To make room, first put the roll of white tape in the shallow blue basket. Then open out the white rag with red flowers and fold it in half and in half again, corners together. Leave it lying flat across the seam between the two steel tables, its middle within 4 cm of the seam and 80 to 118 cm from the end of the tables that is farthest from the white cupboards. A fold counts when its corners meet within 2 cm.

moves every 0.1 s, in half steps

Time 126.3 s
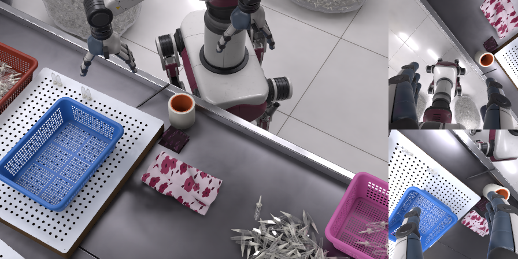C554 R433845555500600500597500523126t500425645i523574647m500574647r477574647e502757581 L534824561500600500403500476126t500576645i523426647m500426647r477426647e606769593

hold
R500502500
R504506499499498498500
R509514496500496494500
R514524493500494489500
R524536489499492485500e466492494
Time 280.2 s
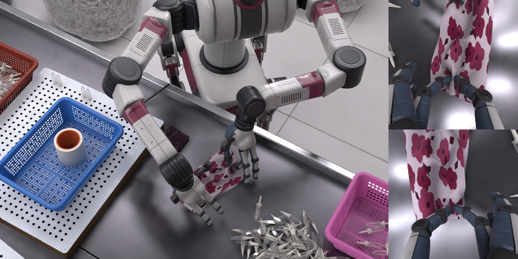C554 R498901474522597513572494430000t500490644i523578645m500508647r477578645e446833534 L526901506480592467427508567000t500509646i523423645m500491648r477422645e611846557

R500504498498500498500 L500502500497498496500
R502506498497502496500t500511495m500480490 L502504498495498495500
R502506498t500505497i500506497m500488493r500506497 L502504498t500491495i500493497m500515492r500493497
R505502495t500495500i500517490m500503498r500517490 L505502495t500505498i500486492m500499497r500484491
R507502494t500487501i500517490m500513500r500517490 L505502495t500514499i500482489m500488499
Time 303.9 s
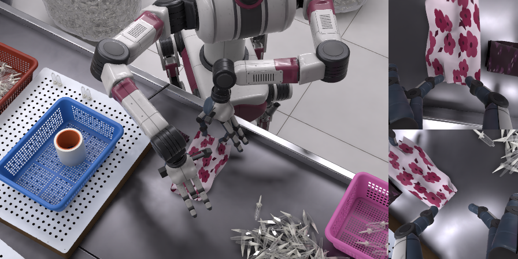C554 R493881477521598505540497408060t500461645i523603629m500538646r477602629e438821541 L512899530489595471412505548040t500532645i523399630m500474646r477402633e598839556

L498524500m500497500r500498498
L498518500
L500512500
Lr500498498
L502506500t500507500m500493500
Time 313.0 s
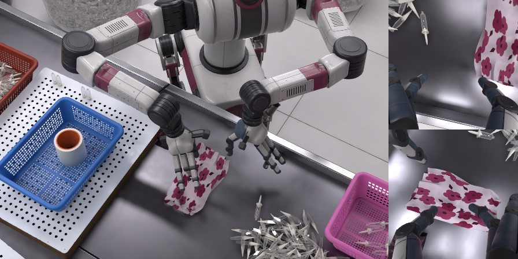C554 R497893501536592483491485402060t500460645i523603629m500538647r477602629e412832558 L538892506497596474410509543100t500560645i523397629m500442647r477399630e610836558

R510504557493532485500e462530541
R509506551495528485500e469532535
R507516542496522489500e479526525
R507530523499512494500e490516510
R506536511e500512498
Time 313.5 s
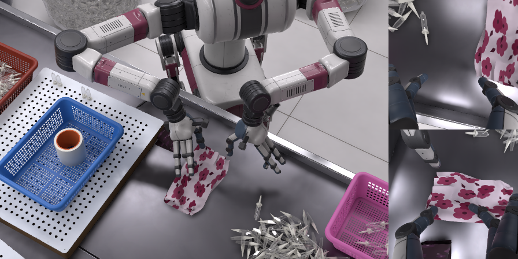C554 R499897513540586469468482407060t500460645i523603629m500538647r477602629e405838566 L538892506497596474410509543100t500560645i523397629m500442647r477399630e610836558

R503536505
R502530502
R502514500
R498508500500500500500
Rt500499500
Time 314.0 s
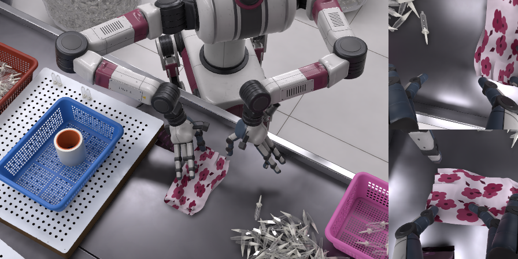C554 R500901513541586470468482407059t500461645i523603629m500538647r477602629e405840565 L538892506497597474410509543100t500560645i523397629m500442647r477399630e610836558

hold
hold
Rt500498500 L481514496
L463528491
L461536490
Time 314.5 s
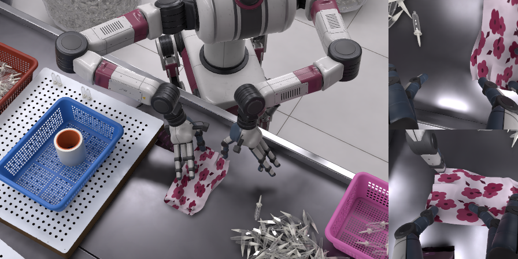C554 R500901513541586470468483407060t500461645i523603629m500538647r477602629e405840565 L533896505497597474410509543100t500560645i523397629m500442647r477399631e606838557

Rt500498500 L474534491
R500506500 L485528495
Rt500497500 L491520498
L498512498
L502508500
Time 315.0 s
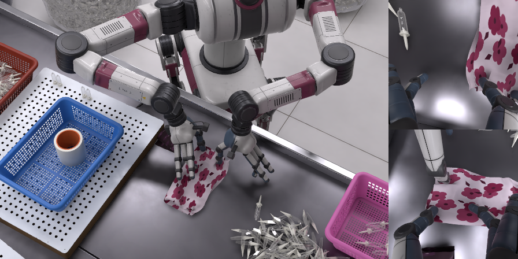C554 R500901513541586470468483407060t500461644i523603629m500538647r477602629e405840565 L530901504497597474410509543100t500560645i523397629m500442647r477399630e602841556

Rt500497501 L504504497
L505504495
L507504494
Rt500496501 L509502494t500499501
L511502492
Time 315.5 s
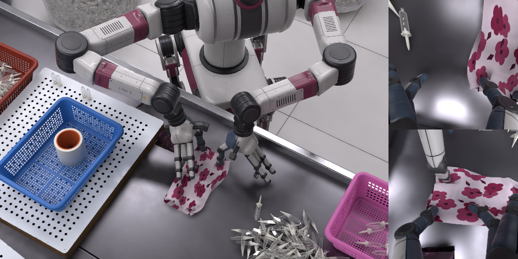C554 R500901513541586470468483407060t500461645i523603629m500538647r477602629e405840565 L532901503496597474410508543102t500562644i523397629m500442647r477399630e603842556

L511502492t500497501
L507502494
L505502495t500496501
Rt500496501
Lt500496501
Rt500495501 Lt500496501
Lt500496501
Lt500496501
L504504499
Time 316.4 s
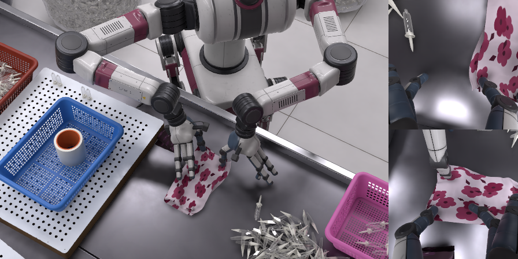C554 R500901513541586470468483407060t500461645i523603629m500538647r477602629e405840565 L533901502496597474410508543100t500561645i523397629m500442647r477399630e604842556

L506504499t500495500
L507506496
L507506496
hold
Rt500495500 L504504499
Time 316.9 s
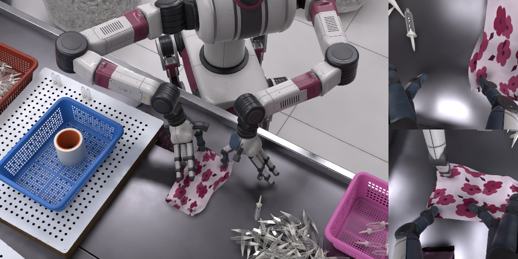C554 R500901513541586470468483407060t500461645i523603629m500538647r477602629e405840565 L534902502496597474410508543099t500559645i523397629m500442647r477399630e605842556

hold
hold
hold
Lt500497501
hold
Rt500494501
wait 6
L502500498
L500494500t500497501
L502482500
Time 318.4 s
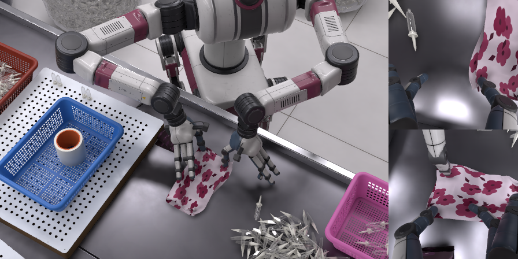C554 R500901513541586470468483407060t500460645i523603629m500538647r477602629e405840565 L534901502497597474410508543098t500558645i523397629m500442647r477399631e605841556

Rt500495500 L508468500t500499500
L518460500t500502500
L529462500t500503499
L533472499
L531486502
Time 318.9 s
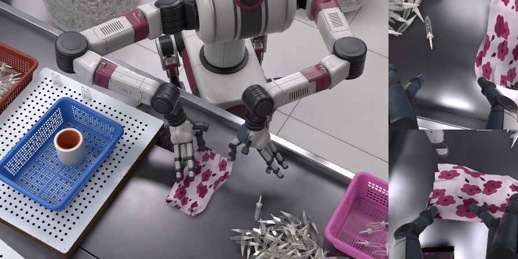C554 R500901513541586470468482407061t500460645i523603629m500538647r477602629e405840565 L540892502497596474410509543099t500559645i523397629m500442647r477399630e610836558

L521496502
hold
hold
hold
L506518499
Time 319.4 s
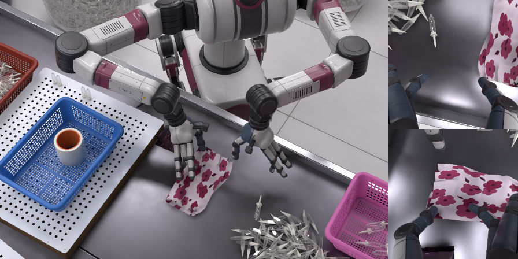C554 R500901513541586470468482407061t500460645i523603629m500538647r477602629e405840565 L542892502497596474410509543100t500560645i523397629m500442647r477399630e612836558

L510536498
L509544496
L505540497
L500532500
L496524503
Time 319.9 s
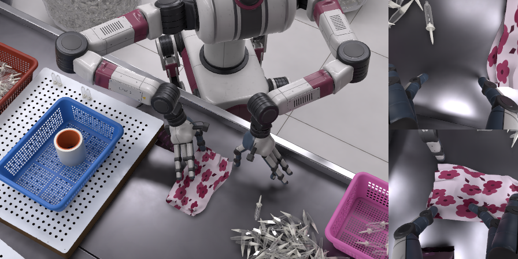C554 R500901513541586470468483407061t500460645i523603629m500538647r477602629e405840565 L544901502497597474410509543100t500560645i523397629m500442647r477399630e614841558

Rt500496501 L493512504
L489506506
L485506507
L483506508
L485506507
